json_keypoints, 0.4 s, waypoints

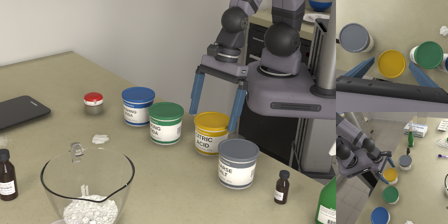R 262 246 1012, 15 20 -97, 77 -64 -1, 128. Camera 296 1424 1610, 7 -89 -45, -100 -9 2
{"arm": {"points": [244.0, 222.4, 1128.1, 205.3, 292.9, 1012.3, 319.4, 198.9, 1011.4]}}

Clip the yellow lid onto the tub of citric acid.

{"arm": {"points": [245.2, 224.0, 1182.9, 205.2, 292.7, 1066.6, 319.3, 198.8, 1065.7]}}
